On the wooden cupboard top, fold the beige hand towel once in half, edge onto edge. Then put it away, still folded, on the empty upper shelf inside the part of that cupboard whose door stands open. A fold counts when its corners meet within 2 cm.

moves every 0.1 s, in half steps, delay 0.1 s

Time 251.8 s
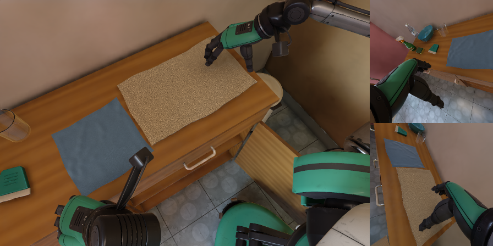C564 R529628357501600500403501523096t515488623i521606624m504606625r487607622l472604602e629590320 L457623259500600500597500476096t515512623i521394624m504394625r487393622l472396602e482599171

hold
R502492500 L502492500e499504504
R502478498e506502513 L504478499e501508508
R504462499500500502500e511496522 L504460499500500502500e504500513
R504450501e511482524 L504448499e510490516
R504442501e507470521 L504440501e514482516
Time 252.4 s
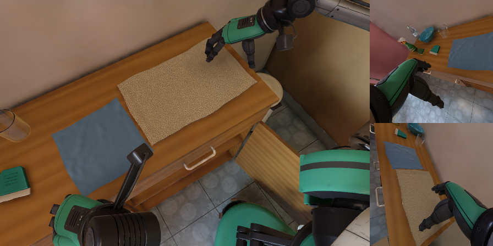C564 R529622357500600500403500524096t515488623i521606624m504606625r487607622l472604602e630590323 L458617259499600500597501476096t515512623i521394624m504394625r487393622l472396602e482600172

R500448498502500500500e503466519 L502448500e514480514
R498456498e504462515 L500458500500500500500e515478510
R498458500500500500500e504458513 L498460500e515476506
R500458500e502458512 L498458500e515474508
R500458500e500460512 L500458500e515476510
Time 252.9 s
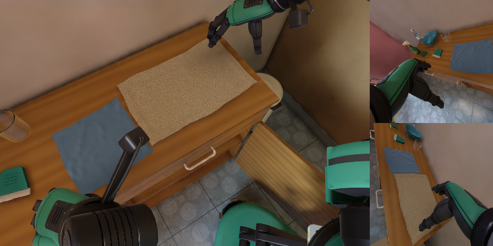C564 R530609357499600501403499524096t515488623i521606624m504606625r487607622l472604602e632581327 L458603259499600501597501476096t515512623i521394624m504394625r487393622l472396602e486594176

R500460500e500460512 L498462500e515480510
R498464500500500498500e500458512 L498466502e514484512
R496472499e501458510 L498476502e514490512
Re499474506 L498492500500500498500e510506514
R498498500 Le505514511
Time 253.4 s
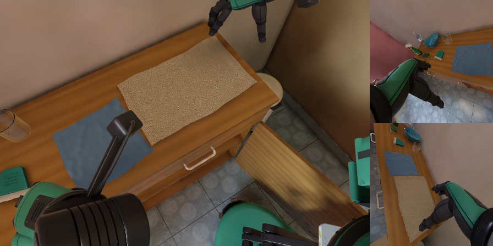C564 R529601357500600501403500524096t515488623i521606624m504606625r487607622l472604602e632570330 L458595259499600500597501476096t515512623i521394624m504394625r487393622l472396602e490589179

L498504500
hold
R500496500500500500500
Rt500501500i500499500m500499500r500499500l500499500 Lt500499500i500501500m500501500r500501500l500501500
R494504497500502500500r500496500l500497502 Lt500494501i500506501m500507500r500507500l500505503
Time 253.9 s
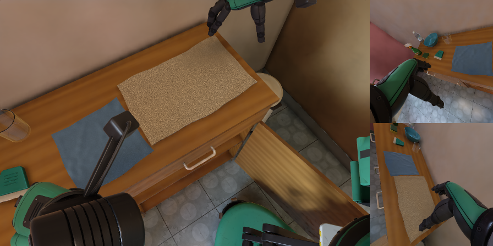C564 R529601357501600501403501524096t515488623i521606624m504606625r487607622l472604602e632569331 L457595259500600501597500476096t515512623i521394624m504394625r487393622l472396602e491591180

R484516496500504500500t500513503i500492502m500494500r500493500l500496503 Lt500489501i500511501m500512500r500512500l500508504
R465534491500508500500t500507501i500494501m500497500r500498500l500499501 Lt500485501i500514501m500512500r500512500
R449550489500514500500t500506501i500493501m500494500r500495500l500498501 Lt500487500i500512500m500512500r500512500l501507503
R432566484500518500500t500502499m500495500r500495500l500495503 Lt500488500i500511500m500512500r500512500l501507503
R420578483500522502500t500504500i500496500m500494500l501492504 Lt500487500i500511500m500512500r500512500l500511503
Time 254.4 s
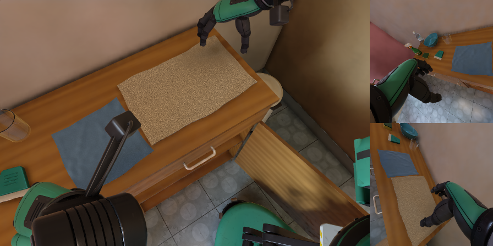C564 R521609356501600500405501531086t515497625i521597626m504600625r488600622l472600604e627569333 L457595259500600501597500476069t515495624i521412626m504410625r488410622l472406607e491591180

R412586480500524502500i500491500m500491500r500492500l501492504 Lt500494500i500510500m500511500r500511500
R410588479500524502500t500505500i500496500m500494500r500494500 Lt500496500i500505500m500505500r500505500l500508500
R410590479500524502500t500510500i500493500m500491500r500490500l500495502 Lt500497500i500503500m500504500r500503500
R410588479502524502500t500510500r500494500l500495501 Ll500503500
R410588481502526502500t500510500i500491500m500490500r500491500 Lt500497500i500504500l500502500
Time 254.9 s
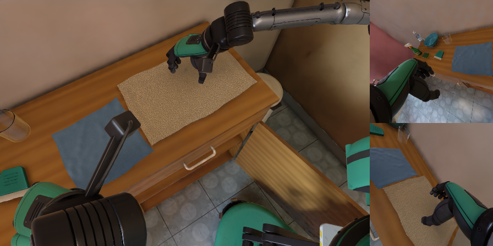C564 R498632350501600499414501550067t515507625i521588626m504588625r488588622l473589609e606580345 L457595259500600501597500476047t515485624i521423626m504422625r488422622l473418609e491591180

R408588481502526502500t500502500i500499500m500499500r500496500l500497500 Lt500501500i500501500l500501500
R412588482502524500500t501512499i500494500m500496500r500495500l499496499e399600488 Lt500499500i500499500l500501500
R416586482502522500500t500501500i500498500m500497500l500499499
R427580488502518502500t500503500i500497500m500495500r500495500l500497500 Lt500499500i500499500
R442578494502514502500i500496499m500495500r500497500l500497500
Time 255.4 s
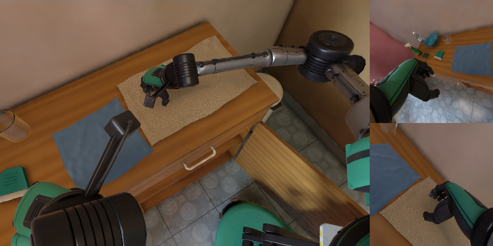C564 R475655346501600499426501567049t515517624i521581626m504581625r488580622l473583609e580607345 L457595259500600501597500476045t515483624i521423626m504423625r488422622l472420609e491591180

R461568503502510500500t500511498i500494499m500498499
R477556509t500499500i500499500m500499500l499500500
R488538510t500498500i500500501m500499500l500499500
R495526507i500501500
R499512504l500499500
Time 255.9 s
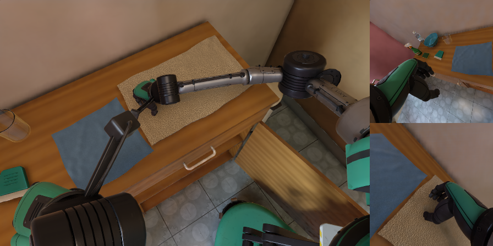C564 R467670347501600500430501571045t515517624i521577626m504577625r488578622l472580609e570617340 L457595259500600501597500476045t515483624i521423626m504423625r488422622l472420609e491591180

R500504502
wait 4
R500500500
R500504500
R500508500
R502512500
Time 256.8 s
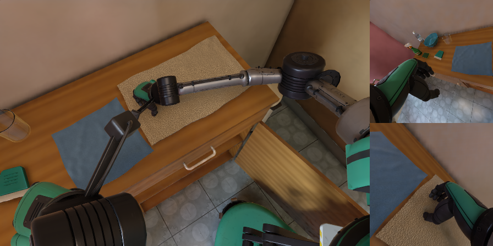C564 R467672348500600500430500571045t515517624i521577625m504577625r488578622l472579609e569618339 L457595259500600501597500476045t515483624i521423626m504423625r488422622l472420609e491591180

R502512500500502500500
R500510500
R500508500
R500510500
R500510498
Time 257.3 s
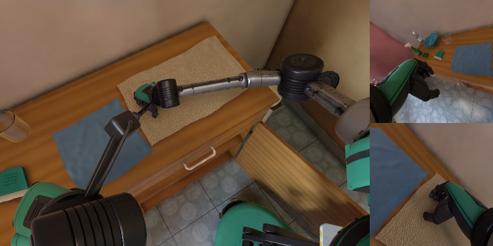C564 R467675348500600500430500572045t515517624i521577625m504577625r488578622l472579609e569619339 L457595259500600501597500476045t515483624i521423626m504423625r488422622l472420609e491591180

R500512498
R500498500
R500498500
hold
hold
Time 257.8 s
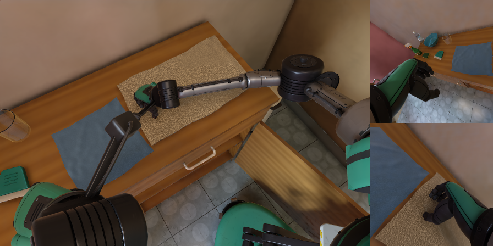C564 R467675348500600500430500572045t515517624i521577625m504577625r488578622l472579609e569619338 L457595259500600501597500476045t515483624i521423626m504423625r488422622l472420609e491591180

hold
hold
R503500496
R505502493500498502500
R512502486500496502500
R519502476500492500500i500499500
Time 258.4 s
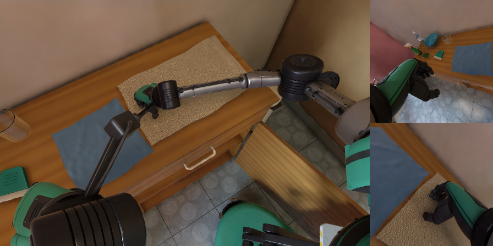C564 R467675347500600500430500571045t515517624i521577625m504577625r488578622l472579609e570619339 L457595259500600501597500476045t515483624i521423626m504423625r488422622l472420609e491591180

R527502465498490500500i500499501m500500501
R532502456498486500500
R537504451500484500500
R539504449500484498500
R539504449498486498500m500499500
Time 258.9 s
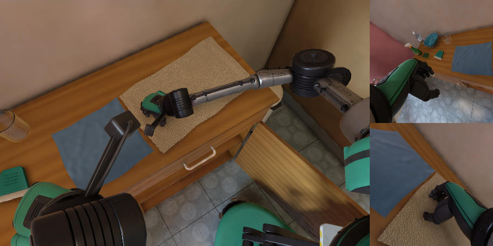C564 R474675338499600500423499564045t515517624i521577626m504578626r488578622l472579609e577617341 L457595259500600501597500476045t515483624i521423626m504423625r488422622l472420609e491591180

R540504447498486498500t499499500i501499499
R540506447498484500500
R539504449498484500500m500499499
R537504451498484498500t500499501
R534504456498486498500t501499501
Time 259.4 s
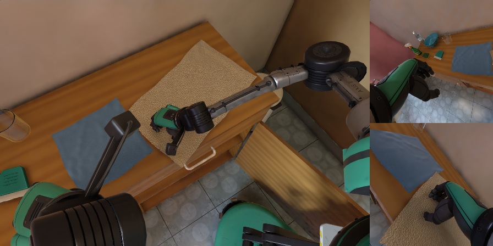C564 R484675325499600500415499553044t514518624i522576625m504577626r488578622l472579609e584614343 L457595259500600501597500476045t515483624i521423626m504423625r488422622l472420609e491591180

R527504465498490498500m500499500
R520504474500494500500t501498500i499500500
R512504484500496500500
Rt502497500
Ri500501500
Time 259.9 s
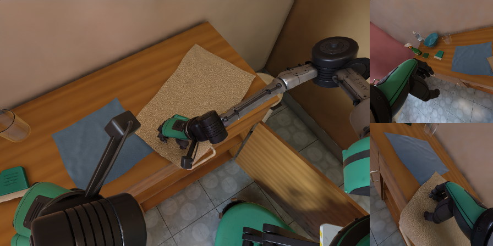C564 R490675317499600500411499546043t514518625i521576625m504577625r488578622l472579609e587611344 L457595259500600501597500476045t515483624i521423626m504423625r488422622l472420609e491591180

R502504498t502497500
hold
Rt501497500
hold
hold
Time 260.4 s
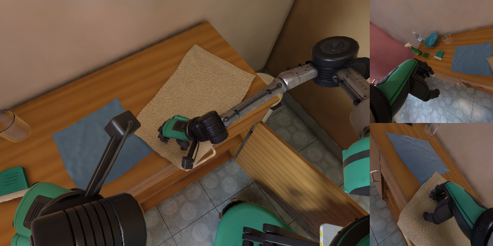C564 R490675317499600500411499546045t515517624i521577625m504577625r488578622l472579609e587611344 L457595259500600501597500476045t515483624i521423626m504423625r488422622l472420609e491591180

R502496498t501497500i500502500m500501500r500501500l500502500
R504486501t501496501i500503501m500502501
R507470507t501496500
R512460518t499500500i500501500m500501500r500501500 L502500500
R523460536500502500500t499502500i500499500 L503508505500504500500
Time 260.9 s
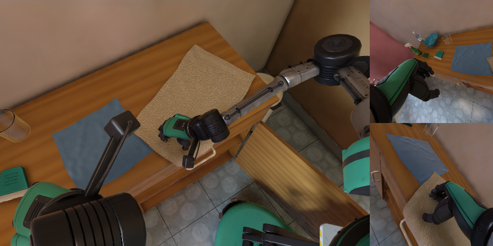C564 R491673318499600500411499546051t516513625i521580626m504578626r488579622l472581609e588609345 L457595259500600501597500476045t515483624i521423626m504423625r488422622l472420609e491591180

R534466557t499502500 L505518511500508500500e499500492
R547476583498504498500i500499500 L509534519500512500500e498496486
R558488603498506498500 L513548526500518500500e497492479
R565494614500506500500 L515566534500524500500e497494479
R567496614500506500500 L517574541500528500500e498508486
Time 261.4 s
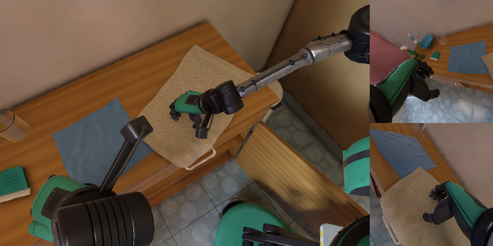C564 R501665335500600500412500548049t515514625i521578626m504579625r488579622l472581609e600589347 L459602263500600500595500467045t515483624i521423626m504423625r488422622l472420609e490590178

R564496616500508500500 L520580543500530500500
R564498618500508500500 L520582543500530500500
R564496618500506500500 L520580545502530500500
R566498618500506498500e510458485 L520580545502530500500
R566498616500508498500e499468490 L518580543500530500500
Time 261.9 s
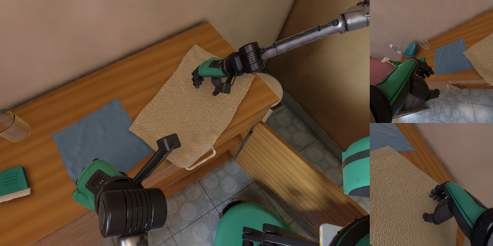C564 R518664365500600499415500553049t515515625i521578626m504579625r488579622l472581609e609569342 L464623274500600500583500444045t515483624i521423626m504423625r488422622l472420609e491597178

R564496616500508500500e503486494 L518580543500530500500
R558496605500506500500e512510500 L520580543500530498500
R548496590500504500500 L520580543502530500500
R535498566 L520580545502530500500
R524500542500502500500 L518578543500530500500
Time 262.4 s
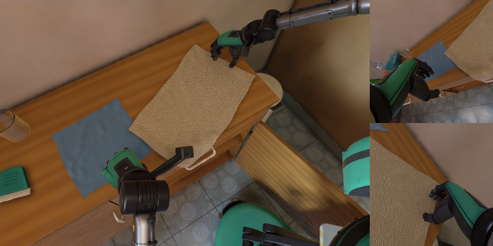C564 R534663394500600499419501558049t515515625i521578626m504579625r488579622l472581609e611568341 L469644286500600499564499423045t515483624i521423626m504424625r488422622l472420609e494607183

R511500520 L517570539500526500500
L514560530502522500500
L509542521502516500500
L506528515502510500500
hold
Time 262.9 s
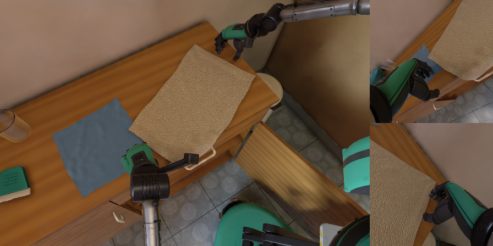C564 R537663399500600499419501559049t515515625i521578626m504579625r488579622l472581609e613571341 L473660295500600499547499412045t515483624i521423626m504424625r488422622l472420609e498614190

L502504502500502500500
hold
hold
R498502500t500501500r500499500 L503502508502496500500e499490506
R496506501502502500500i500499500l500499500 L507506519502492502500e499484518
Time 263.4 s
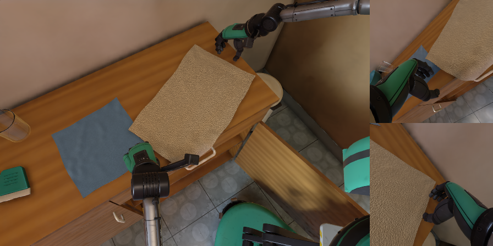C564 R537663399500600499419501559049t515515625i521578626m504579625r488579622l472581609e613571341 L473662296500600500544500410045t515483624i521423626m504424625r488422622l472420609e498614191

R492512503502504500500t500505500i500497500m500499500 L515512538502486502500e507478535
R488516502502504500500t500502500i500499500m500498500r500499500l500499500 L519518551504480503500e517484553
R485520504502506502500 L520520559504476503500e530494563
R483522504504506503500 L522522560504476503500e539504566
R486522502504504503500 L519524553504480503500e540508558
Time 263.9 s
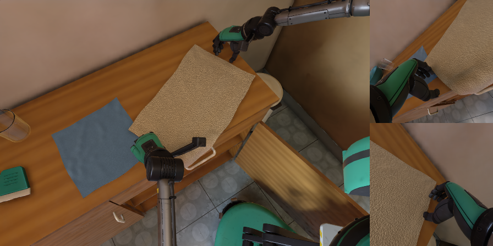C564 R535667400499600500421499561045t515517625i521577626m504577625r488578622l472580609e610572343 L477666307499600502556502417045t515483624i521423626m504424625r488422622l472420609e502611201

R490522501502502502500 L515524540503484505500
R494524499 L509526523
R498522502500502500500 L505524511502496502500
R500518500 L500518502
R500512500 L502512500
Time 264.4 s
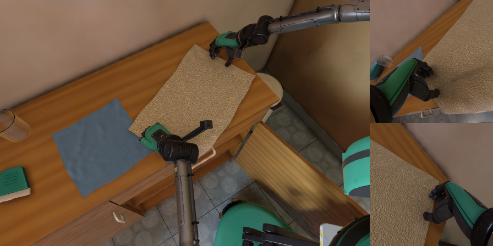C564 R532673401498600502423498563045t515517625i521577626m504577625r488578622l472580609e606576344 L480673316497600503566505425045t515483624i521423626m504424625r488422622l472420609e510613212

hold
L500504500
hold
hold
Rt500499500
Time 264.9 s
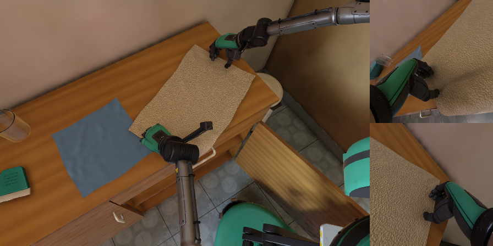C564 R532674400498600502423498563045t515517625i521577626m504577625r488578622l472580609e606577345 L480674316497600503566505425045t515483624i521423626m504424625r488422622l472420609e511613212

hold
hold
R500502500 Lt501501500
R500504500
R500506500 L500506500
R500506500
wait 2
Rt500503500i500496500m500497500r500496500l500497500 L500506500t501497500i500504500m500503500r500503500l500503500
R500508500t500505500i500494500m500495500r500495500l500495500 Lt500496500i500505500m500505500r500505500l500504500
Ri500494500m500495500r500495500l501495500 Li500506500m500505500r500505500l500504500
Ri500494500m500495500r500495500l501495500 L498508500t501496500i500506500m500505500r500505500l500504500
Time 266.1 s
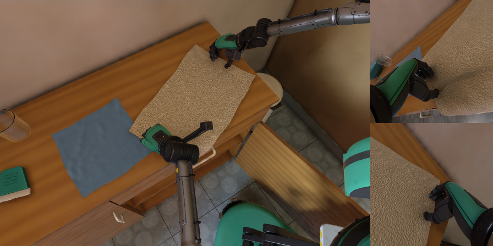C564 R532675400498600502423498564041t514518624i521574626m504574625r488575622l472577609e606577345 L480674316497600504566505425041t514482624i521426626m504426625r488425622l472423609e511613212

Rt501505500i500493500m500495500r500495500l500495500 Lt501496500i500506500m500505500r500505500l500505500
Rt501505500i500493500m500495500r500495500l500495500 Li500506500m500505500r500505500l500505500
Rt501506500i500493500m500495500r500495500l500495500 Lt501495500i500506500m500505500r500505500l500505500
Rt501506500i500493499m500495500r500495500l500495500 Lt501495500i500507500m500505500r500505500l500505500
Rt500506500i500492499m500495500r500495500l500495500 Lt501495500i500507499m500505500r500505500l500505500
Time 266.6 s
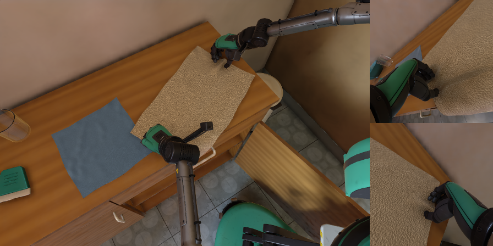C564 R532675400498600502423498564030t515521625i521565626m504566625r488567622l472569609e606577345 L480674316497600504566505425032t514481624i521434626m504434625r488433622l472430609e511614212

Rt500507499i500493499m500495500r500495500l500495500 Lt501494500i500508499m500505500r500505500l500505500
Rt500508499i500495500m500495500r500495500l500495500 Lt501494500i500507499m500505500r500505500l500506500
Ri500495500m500495500r500495500l500495500 Lt501493500m500505500r500505500l500506500
Rt500506500i500495500m500495500r500495500l500495500 Lt501493500i500505500m500505500r500505500l500506500
R500510502t500505500i500494500m500495500r500494500l500495500 Lt500492500i500505500m500505500r500505500l500506500
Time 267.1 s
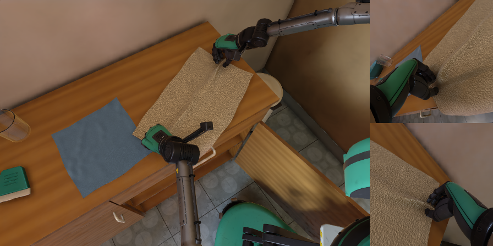C564 R532675400498600502423498564015t515528624i521557626m504558625r488559622l472561609e606577345 L480674316497600504566505425020t515477625i521443625m504442625r488441622l472439609e511614212

Rt500505500i500494499m500495500r500494500l500495500 L498506500t500492500i500505500m500505500r500505500l501506500
R500510502t500507500i500493499m500495500r500494500l500494500 Lt500492499i500506499m500505500r500506500l501506500
Rt500507500m500495500r500494500l500494500 L498508500t501491499i500506499m500505500r500506500l500506500
Rt500502500i500495499m500494500r500495500l501494500 Lt501492500i500506499m500505500r500506500l500505500
R500510502t501512497i499495499m500497499 L498508502t501496499i500502499m500501499
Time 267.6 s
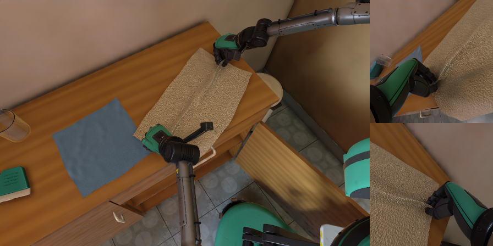C564 R532675400498600502423497564005t515531626i521550626m504551626r488550622l472553609e606577345 L480674316497600504566505425005t514469625i521449626m504449626r488449622l472448610e511614212

R499508504t502525491i498488495m501494496 Lt502482494i499509496m500506497
Rt504536485i498483492m501492495 Lt504470488i498515493m501509495
R499508504t505538483i498481491m501491495 Lt505463484i497519492m501512495
R500508502 Lm501511495
Rt504536483i498482491
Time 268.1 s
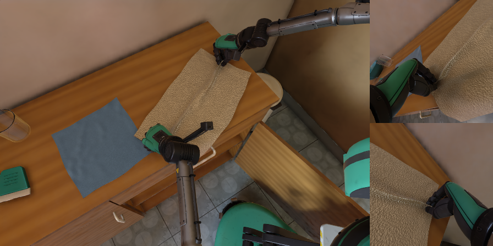C564 R532675400498600502423498563000t515534625i521549625m505550625r488547622l473549609e606577345 L480674316496600504566505425001t514467625i521451625m504450626r488453622l472451610e511614212

Ri497482491m500490495 Lt504463483i497517491m501512494
Rt504536483
Ri497481491 Li497518491
hold
hold
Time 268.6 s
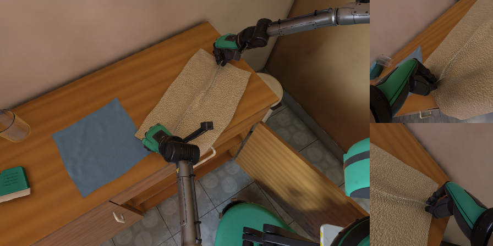C564 R532675400498600502423497564000t516534625i521549625m508550626r488547622l473549609e606577345 L480674316496600504566505425000t515466625i521451625m503450626r488453622l472451610e511614212

R500500502502498502500 L496500497500500500500
R500488500503496505500 L496488497502502502500
R500470500505494507500 L498472498505504505500
R502450498507494509500 L501454496509506507500
R507432491510494514500 L503436492515506510500
